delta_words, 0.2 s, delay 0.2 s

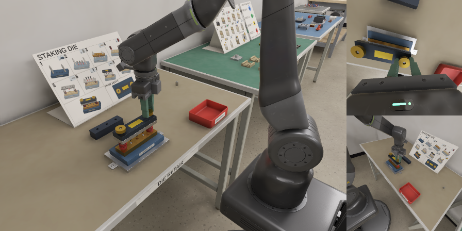R -84 418 671, 0 100 0, 35 0 94, 29. Base. Camera 544, 0 54 84, 100 0 0

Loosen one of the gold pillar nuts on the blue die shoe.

R right 1 tipnear 1 ccw 48 close 29 B500500500
